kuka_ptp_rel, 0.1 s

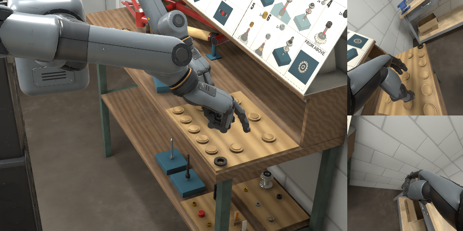R joints 65 147 -75 140 -95 37 -135, 377 -388 363, 9 -3 -100, 94 -34 9, 0, tips 35 77 95, 30 110 121, 6 40 65, -13 38 60. L joints 84 74 -129 111 -19 0 100, 475 169 128, -1 0 -100, -60 80 1, 62, tips 17 -8 124, 27 -86 125, 6 -87 125, -13 -40 67. Torso joints 791. Base. Camera 53 -1368 1094, 19 81 -56, 97 -22 0

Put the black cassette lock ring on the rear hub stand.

R: PTP_REL {A1 0.02, A2 0.11, A3 -0.05, A4 0.05, A5 0.05, A6 -0.06, A7 -0.08}
L: PTP_REL {A1 0.60, A2 -3.72, A3 -0.65, A4 0.27, A5 2.55, A6 -4.68, A7 1.93}
L: GRIP(60.7)
L: SET_thumb({thumb_x 0.0, thumb_y -2.2, thumb_z 0.0})
L: SET_index({index_x -0.1, index_y 1.4, index_z 0.0})
